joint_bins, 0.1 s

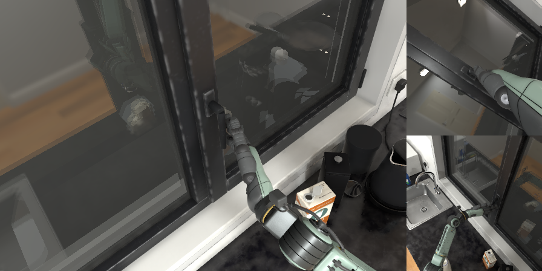R joints -29 46 79 -47 -46 130, 885 316 1418, 83 55 3, 55 -83 -5, 33, tips 68 124 89, 34 171 118, 6 181 124, -25 167 123. Torso joints 775. Camera 495 541 1970, 58 -35 -74, -61 -78 -11

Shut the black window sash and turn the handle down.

128 120 145 134 122 114 76 128 128 128 128 129 127 128 128 128 129 128 128 128
